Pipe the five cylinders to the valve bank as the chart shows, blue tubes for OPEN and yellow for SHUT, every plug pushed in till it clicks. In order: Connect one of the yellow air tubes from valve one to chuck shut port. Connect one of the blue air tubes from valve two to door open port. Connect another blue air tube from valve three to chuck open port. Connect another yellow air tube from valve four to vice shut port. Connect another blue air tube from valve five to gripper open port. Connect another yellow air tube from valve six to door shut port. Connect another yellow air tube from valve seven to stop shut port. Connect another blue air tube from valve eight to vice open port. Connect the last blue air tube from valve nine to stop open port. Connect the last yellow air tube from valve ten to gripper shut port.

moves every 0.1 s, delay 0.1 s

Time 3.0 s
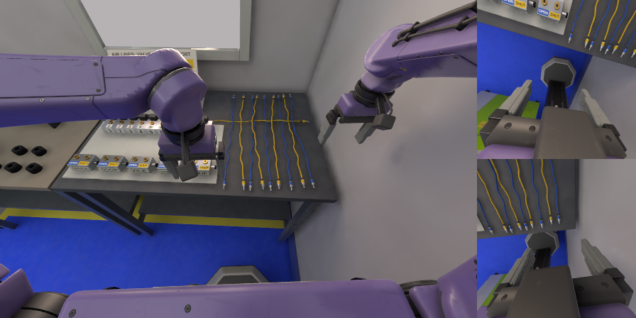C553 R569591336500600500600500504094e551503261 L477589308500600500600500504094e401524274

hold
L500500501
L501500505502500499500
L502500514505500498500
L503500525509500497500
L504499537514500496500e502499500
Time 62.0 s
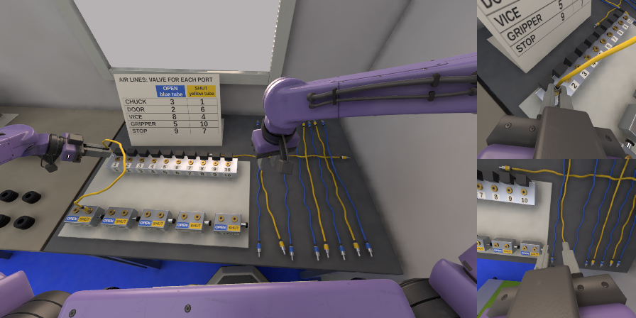C553 R519602322497600509597501525025e589516279 L376633358560571538554500416011e376558269

hold
L500500500
hold
hold
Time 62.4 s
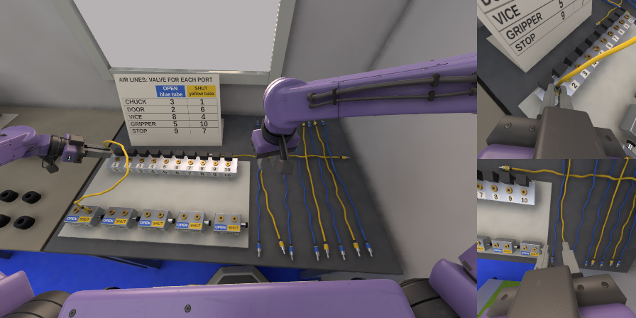C553 R519602322497600509597501525025e589516279 L376634358559571538554500416011e376558269

L502504501
L504508501
L504511501
L502512501
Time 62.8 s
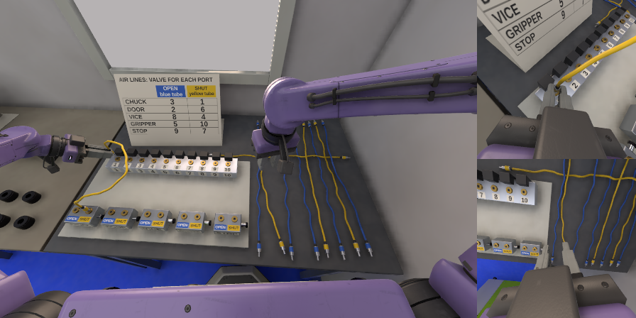C553 R519602322497600509597501525025e589516279 L376634358560571538554500416011e376559269

L500511500
L500509500
hold
hold
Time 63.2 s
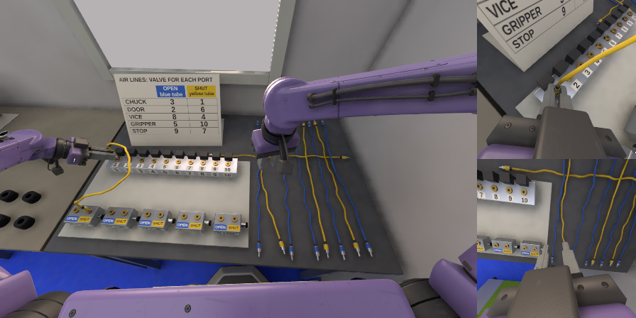C553 R519602322497600509597501525025e589516279 L376638359560570538554500416011e376560271

L500505501
hold
hold
hold
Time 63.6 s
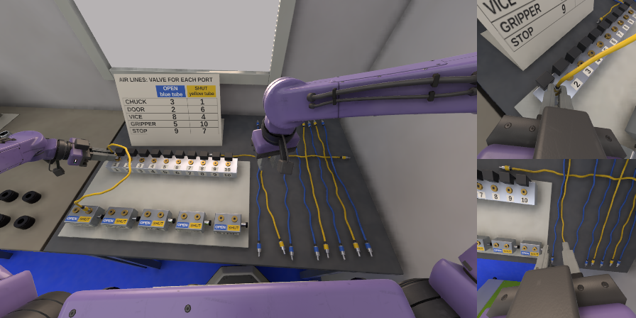C553 R519602322497600509597501525025e589516279 L376639358560571538554500416011e376561271

L501505501
L501509501
L501513502
L501516502
hold
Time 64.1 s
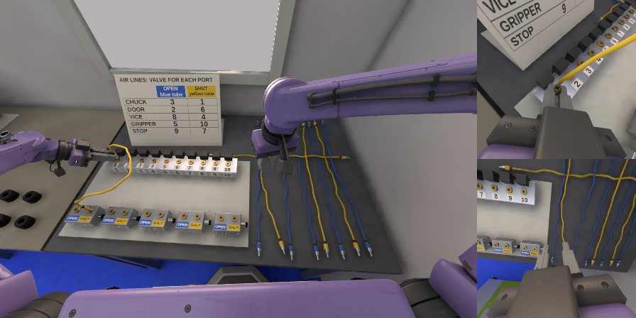C553 R519602323497600509597501525025e588516280 L376640359560570539554501416011e376562272

L502512502
L502511502
hold
L502508502
L502506502
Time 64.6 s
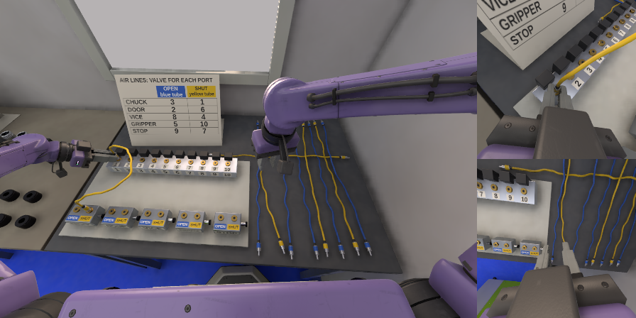C553 R519602323497600509597501525025e588516280 L376641359560569539554501416011e376563273

L502503502
L502501502
L502501501
hold
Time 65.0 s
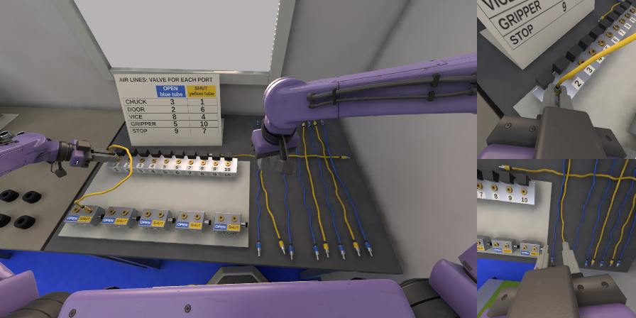C553 R519602323497600509597501525025e589516279 L376641359560570539554500416011e376562272

hold
hold
L502504502
L501507502
L501510502
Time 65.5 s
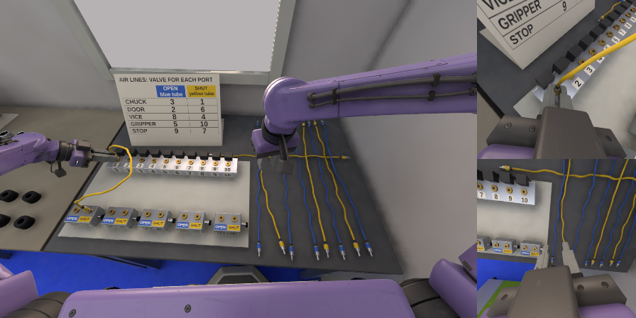C553 R519602322497600509597501525025e589516279 L376641358560571538554500416011e376562271

L501513501
hold
hold
hold
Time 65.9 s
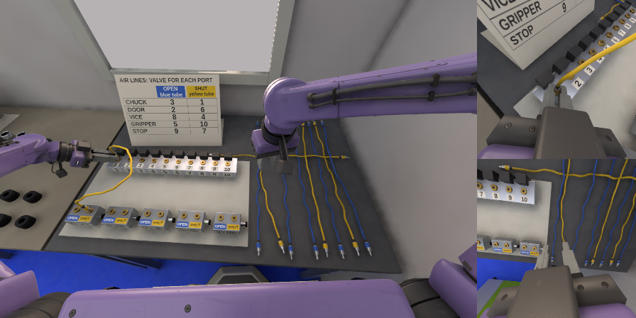C553 R519602323497600509597501525025e588516280 L376641359560569540554501416011e376563273

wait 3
L501510501
L501508501
L501505501
L502503501
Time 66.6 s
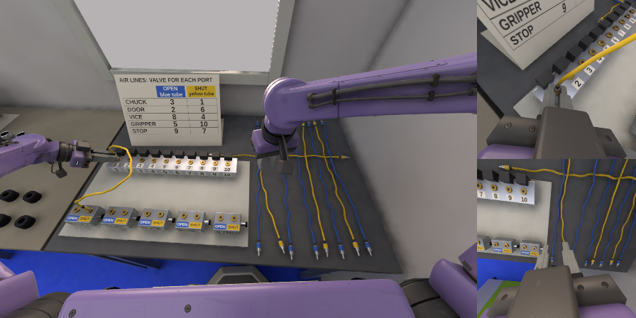C553 R519602323497600509597501525025e588516280 L376641359560569539554501416011e376563272

hold
hold
hold
hold
L502503501500500500514
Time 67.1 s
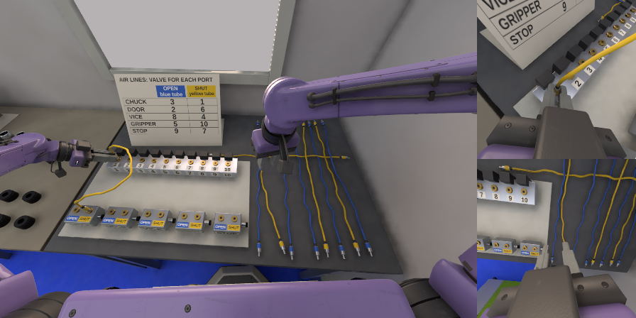C553 R519602323497600509597501525025e589516279 L376641358560570539554501416011e376562271

L501503501500500500508
hold
hold
L498499501
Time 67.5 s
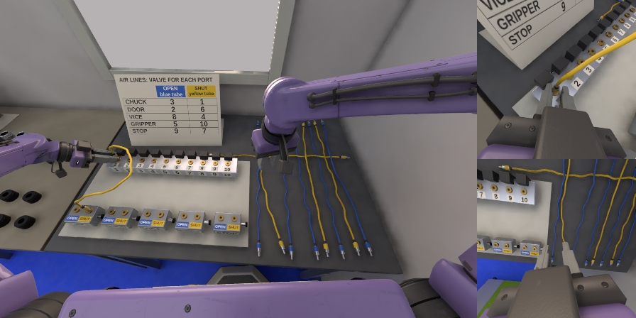C553 R519602323497600509597501525025e588516279 L377641358560570539554501416018e376562271

L494492499
L488482495
L483471490499499501500
L483464485498498502516
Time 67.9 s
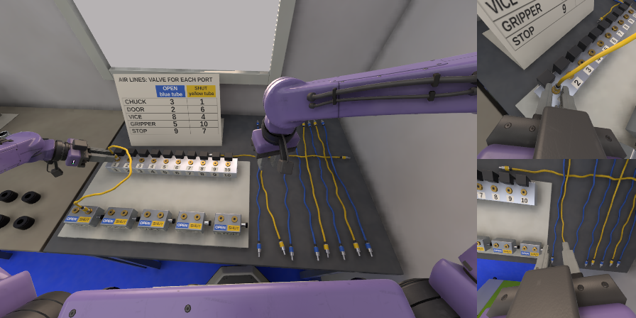C553 R519602322497600509597501525025e589516278 L375638357560570539554501416019e376561269

L487460484498496503500
L495460485496492505500e496468469
L505461485494489507500
L514461486492485509500
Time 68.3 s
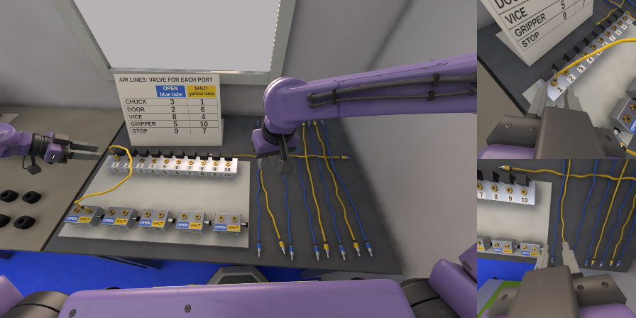C553 R519602322497600509597501525025e589516279 L371625353555574540559501419035e373554262

L520462485491483511500
L524462485490481511500
L525464484489480511500
L527467484488480510500
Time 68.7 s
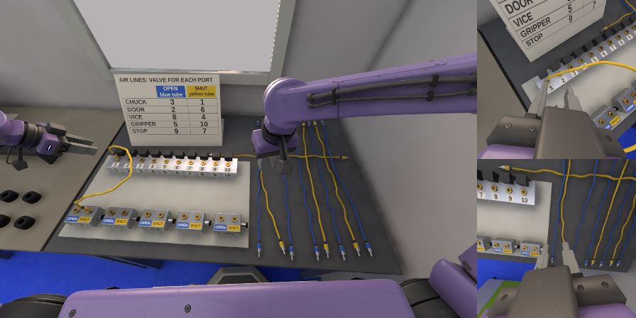C553 R519602322497600509597501525025e589516279 L377613348538583541573501432035e378537253

L529472483488479508500e556441500
L533479483489479507500e565445505
L536486483490478505500e572451508
L539492482491477505500e574459510
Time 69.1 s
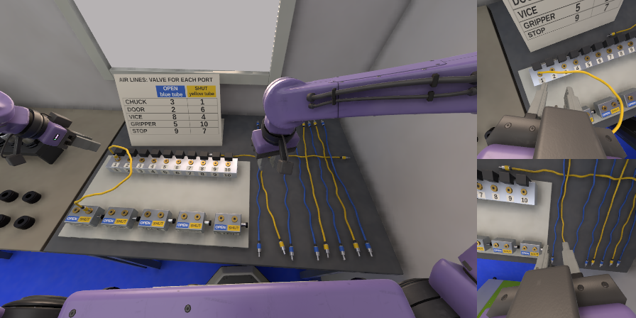C553 R519602322497600509597500525025e589516279 L387604343520591537587501451035e394517251

L541495482491476503500e575468509
L541498481491476503500e574475507
L541499481492476502500e573483506
L541500482492477501500e573489505
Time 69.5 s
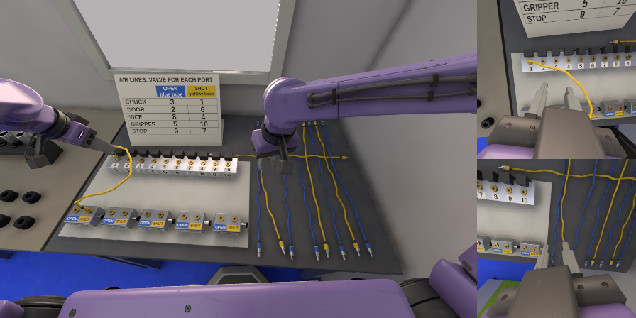C553 R519602322497600509597500525025e588516279 L400603337507595532597501475035e418505254

L542500482492477501500e573496504
L539501484492479500500e568501503
L532500486493482500500e558505502
L522500491495487499500e542506501
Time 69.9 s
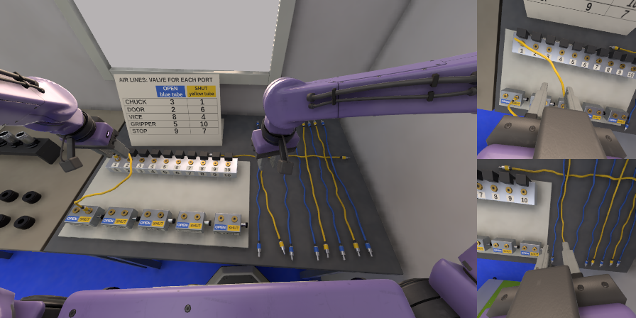C553 R519602322497600509597500525025e588516279 L413602332499597524600501501035e442503256

L512499495e523504501
L505500498
hold
hold
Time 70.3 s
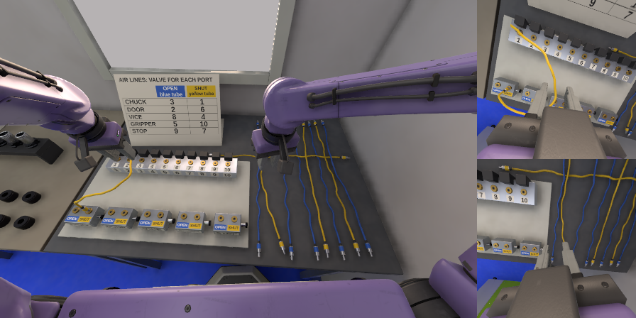C553 R519602322497600509597501525025e588516279 L417602330497598521600501510035e453504256

hold
hold
hold
L499506500500498500500
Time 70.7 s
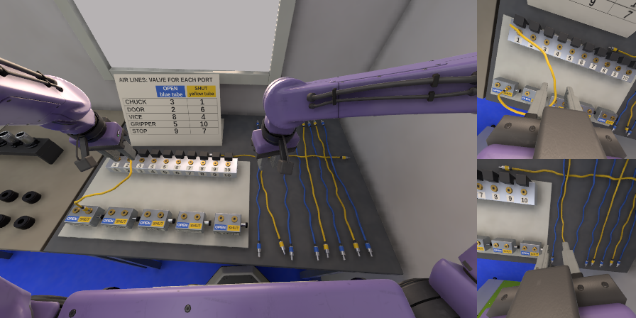C553 R519602322497600509597501525025e588516279 L417602330498598521600500510035e453504256

L499513499500496500500
L499523498500493500500
L499529498500490500500
L500528498500490500500
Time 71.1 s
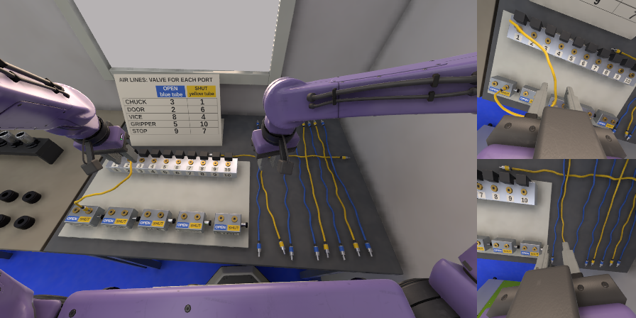C553 R519602322497600509597501525025e589516279 L417607330497598521599500514035e453505258

L500523499500492501500
L500515499500495501500
hold
hold
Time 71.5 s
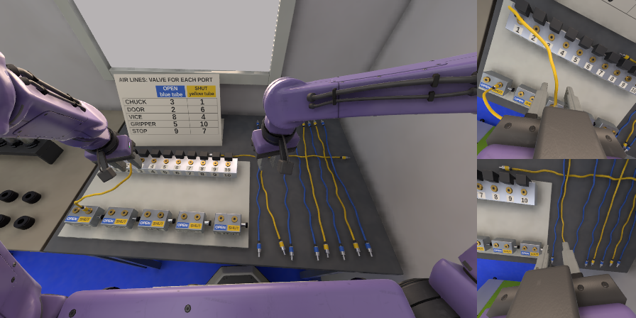C553 R519602322497600509597501525025e589516279 L417614329494598520597501523035e453506263

L500500500501500500472
hold
hold
L500500500500500500497
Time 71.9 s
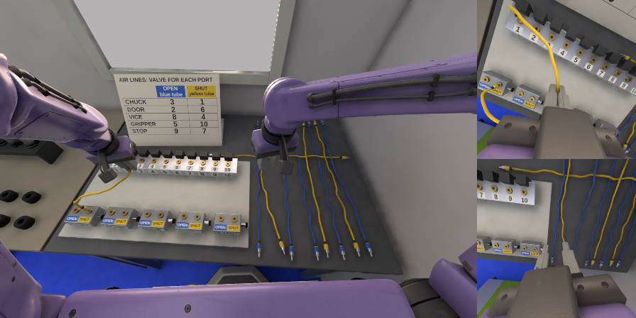C553 R519602322497600509597501525025e589516279 L417615329494598521597501523006e453506263

hold
hold
L499498500500500500508
L496492500501502500500
L493483501501505500500
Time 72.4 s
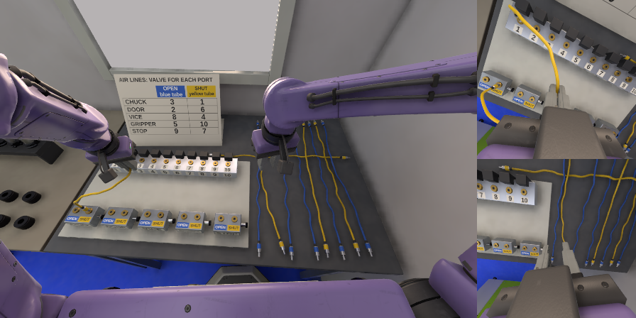C553 R519602322497600509597501525025e588516279 L417615329494598520597501523005e453506263

L487471502503509500500
L481462503504512500500e488491480
L474457504505514501500e492493482
L468458504505513501500e497496489
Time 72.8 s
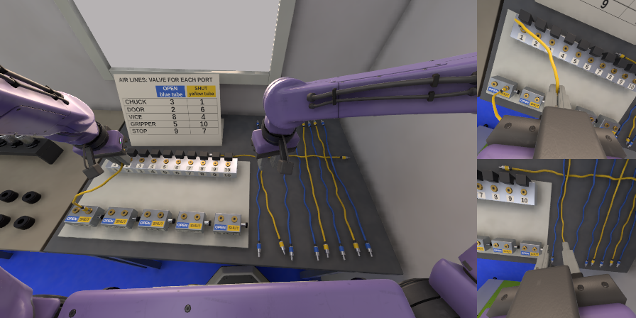C553 R519602322497600509597501525025e588516279 L413607330496597523599500516005e450504258

L463461504506512501500e494497495
L458465504506510500500e487497498
L454470504506509500500e476497499
L451475503505509500500e473499503
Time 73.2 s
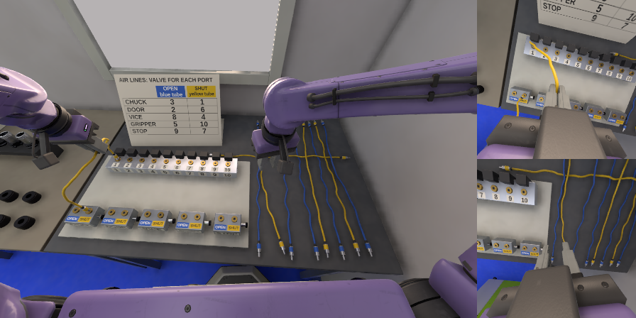C553 R519602322497600509597501525025e588516279 L402594331499595530600500501005e448503256

L448482503504508500500e473502512
L447488503502508500500e475506521
L446494504501507501500e475510528
L446499504501507501500e471512527
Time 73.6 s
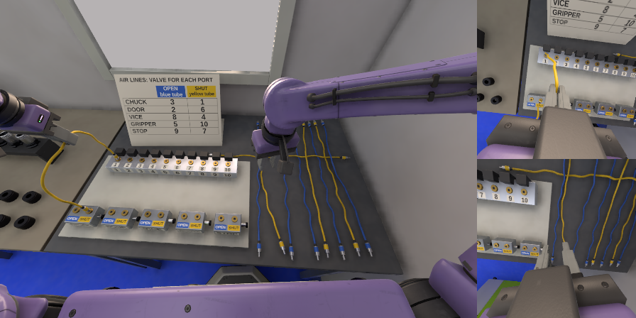C553 R519602322497600509597501525025e589516279 L386587332503594534600500492005e439503259

L448506503501507501500
L450511502501507500500
L452516501500507500500
L453518502500507501500
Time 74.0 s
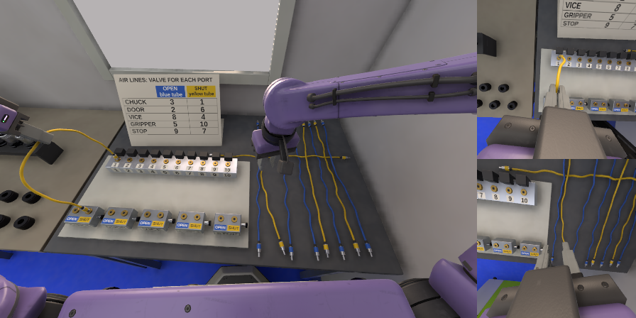C553 R519602322497600509597501525025e588516279 L369588333506594534599500483005e428507266

L453519502500507501500
L455519503501506501500e460522511
L461516502501505500500
L469513501501504500530
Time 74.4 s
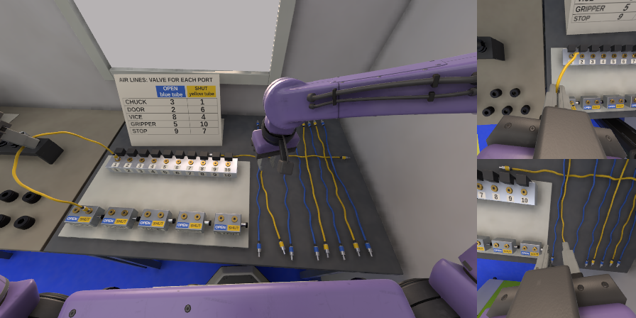C553 R519602322497600509597501525025e589516279 L354594334508594533597500475005e413513269

L482507500
L492504500500501501500
hold
L501498500
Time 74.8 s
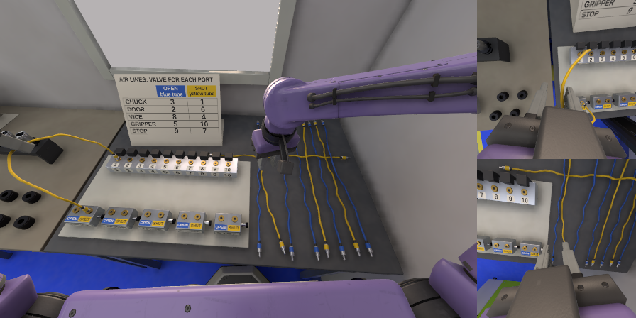C553 R519602322497600509597501525025e589516279 L346597334510594533596500472035e407518271

L504491500499502501500
L506483499498503501500
L511470498496506501500
L515461498494507502500
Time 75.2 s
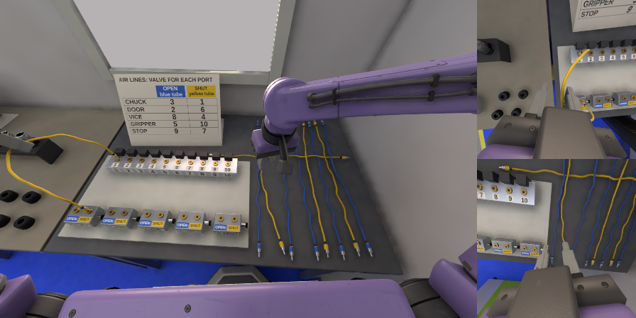C553 R519602322497600509597501525025e589516279 L347595334509594532595501470035e407517271

L516460498494507502500
L514467498495506502500
L509479498
hold
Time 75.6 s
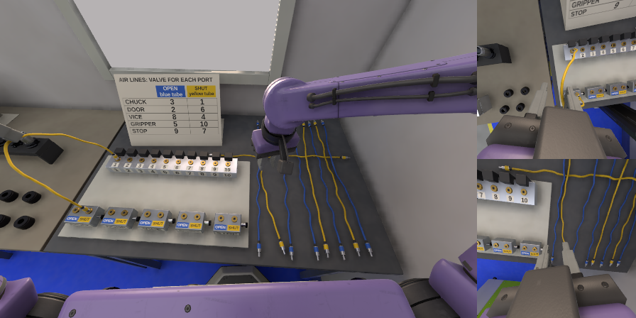C553 R519602322497600509597501525025e588516279 L351583333509596526593501463035e411514269

hold
hold
hold
hold
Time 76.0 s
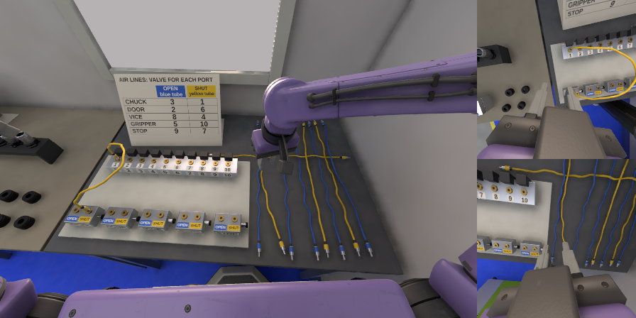C553 R519602322497600509597501525025e589516279 L352581333509596525592501462035e413513269

hold
L500500500
hold
hold
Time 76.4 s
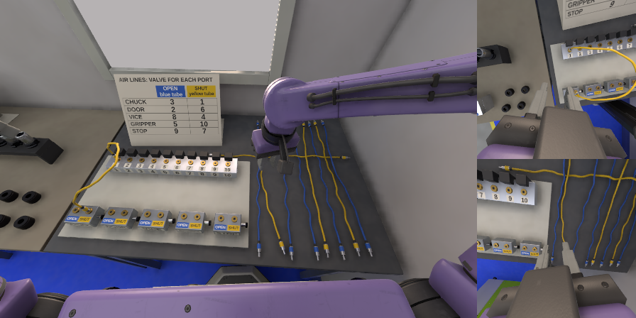C553 R519602322497600509597501525025e588516279 L352581333509596525592501462035e412513269

hold
hold
hold
hold
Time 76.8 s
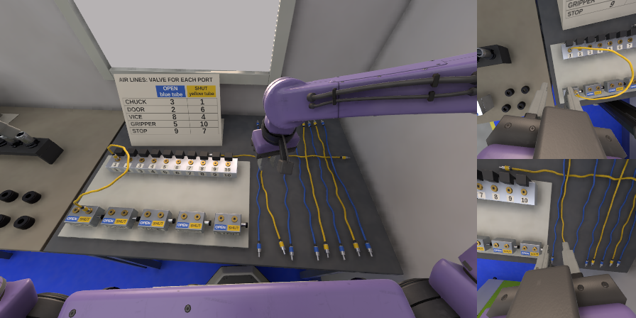C553 R519602322497600509597501525025e589516279 L352581333510596525592501462035e412513269

hold
hold
hold
hold
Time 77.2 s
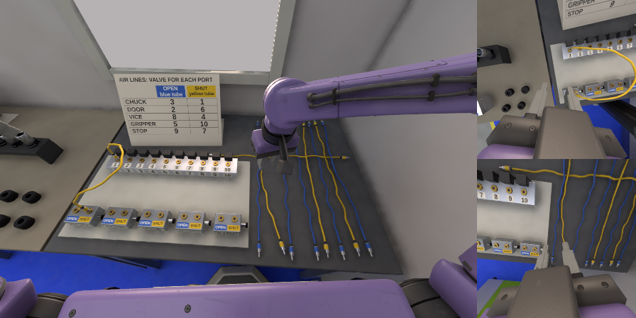C553 R519602322497600509597501525025e589516279 L352581333510596525592501462035e412513269

hold
hold
hold
hold
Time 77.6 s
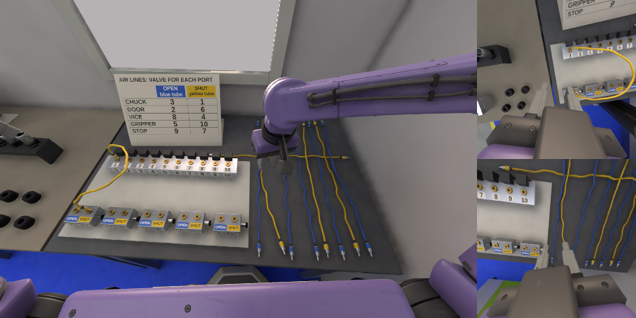C553 R519602322497600509597501525025e589516279 L352581333510596525592501462035e412513269

hold
hold
hold
hold
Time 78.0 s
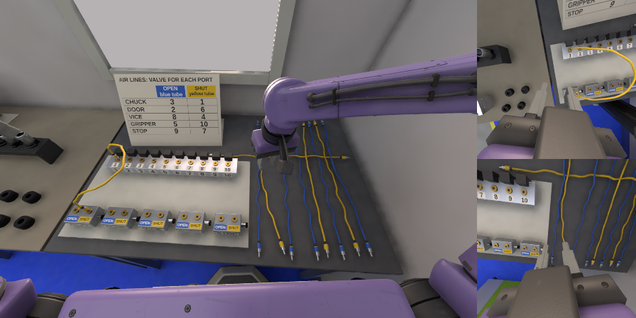C553 R519602322497600509597501525025e589516279 L352581333510596525592501462035e412513269

hold
hold
hold
hold
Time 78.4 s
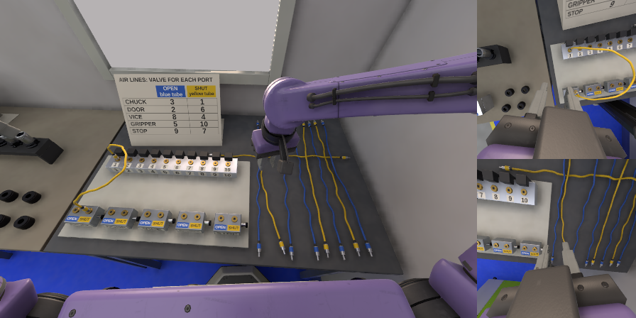C553 R519602322497600509597501525025e589516279 L352581333510596525592501462035e412513269

hold
Le495499495
L501500500500500500511e492498490
L508501499500498500500e501495492
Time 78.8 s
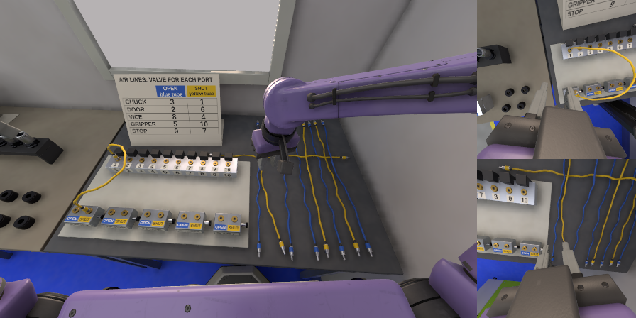C553 R519602322497600509597501525025e589516279 L352581333510596524592501462035e412513268

L518502498499494500500
L536504496499489500500
L554505495499484501500
L565507494499481501500
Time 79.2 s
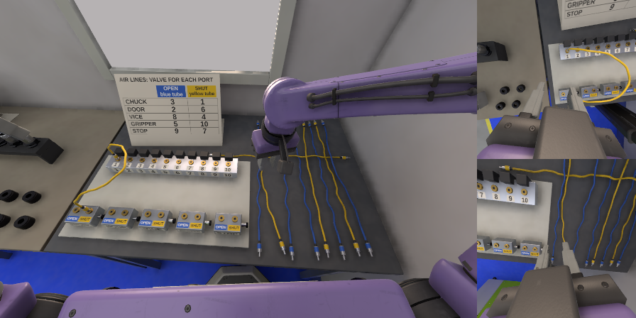C553 R519602322497600509597500525025e589516279 L359582333508597525595500469046e416511266

L569508493499479500500e568485492
L568512494499480500500
L566516495498481499500
L565521497498483499500
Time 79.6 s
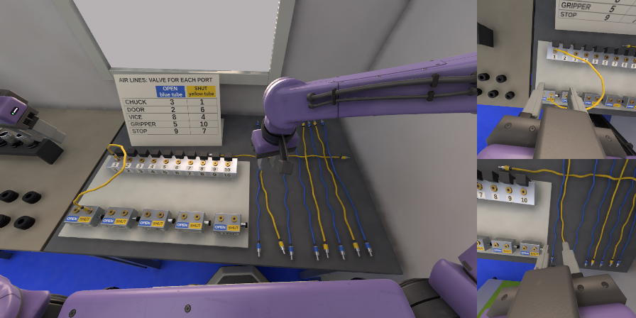C553 R519602322497600509597501525025e588516279 L378584331502597525599501488046e436505264

L565523497498484499500
L564525497498485500500e545504489
L563526497498486500500e534502485
L555524497498488499500e520500484
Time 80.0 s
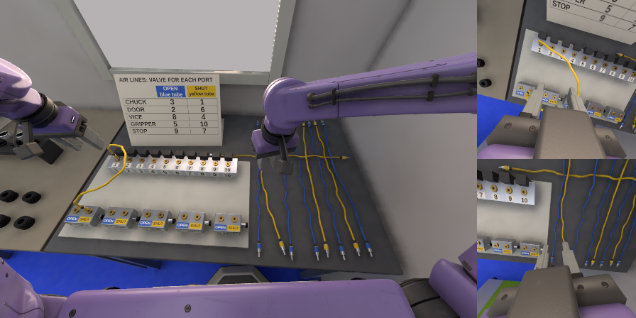C553 R519602322497600509597500525025e588516279 L402592330497597523600501509046e454506261

L545520497498491499500e511499486
L528513498499494499500e504499491
L515507499
hold
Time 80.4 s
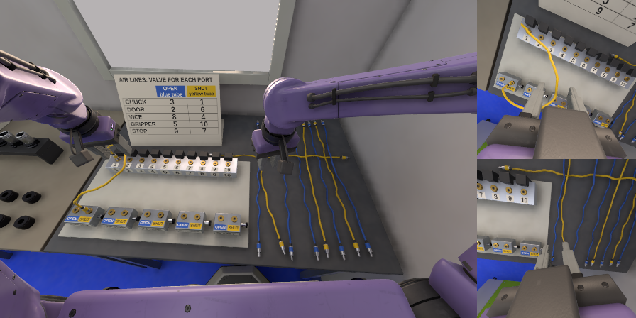C553 R519602322497600509597501525025e588516279 L415598329494598521598501520046e460506257

hold
hold
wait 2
L500504500
L500510500500499500500e492499504
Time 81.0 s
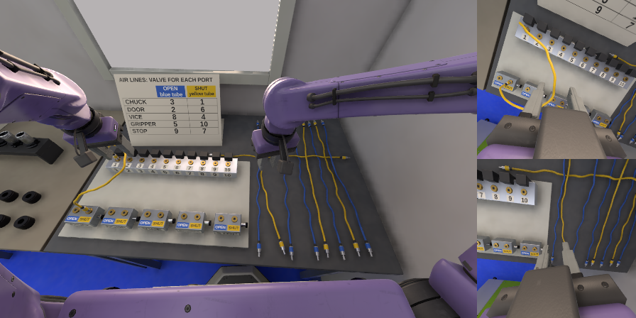C553 R519602322497600509597501525025e589516279 L416599329495598521598501520046e460506256

L499520499500498500500e487498507
L499526499500497500500
L499526499
L500522499500498500500
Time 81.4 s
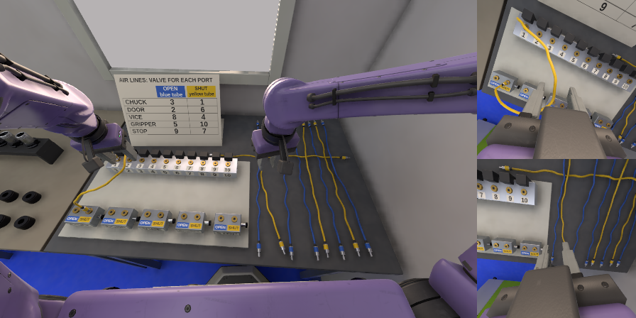C553 R519602322497600509597501525025e588516279 L416604329495598520598501522046e457505258

L500513500
hold
L500502500
L500500499500500500460
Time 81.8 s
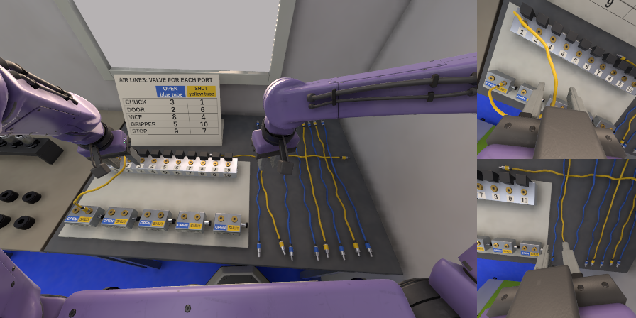C553 R519602322497600509597501525025e588516279 L416609329494598520597501523046e455506261

hold
L500500500
hold
L500499500
L496494500501502500500
